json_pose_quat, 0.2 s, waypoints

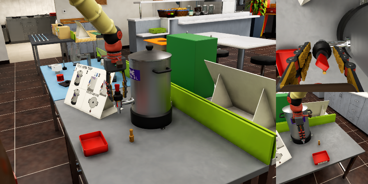R 728 223 173, 2 0 -100, 95 -31 1, 54. Base. Camera 125 -663 583, 59 72 -35, 76 -65 -4
{"arm": {"position": [0.728, 0.223, 0.173], "rotation": [0.003, 0.811, 0.585, 0.007], "gripper": 0.054}, "base": [0.000, 0.000, 0.000]}

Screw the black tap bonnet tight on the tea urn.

{"arm": {"position": [0.729, 0.223, 0.174], "rotation": [0.006, 0.645, 0.764, 0.006], "gripper": 0.014}}
